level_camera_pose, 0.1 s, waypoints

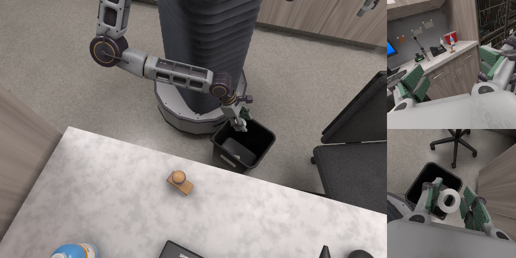R 210 877 457, 49 84 -23, -42 -1 -91, 50. L 377 387 564, -72 7 -70, -70 3 72, 112. Camera 1458, 0 90 44, 100 0 0
R553719364549584477458499409050 L594597391428507430430503572112

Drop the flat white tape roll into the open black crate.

R560744372551584484470500405041
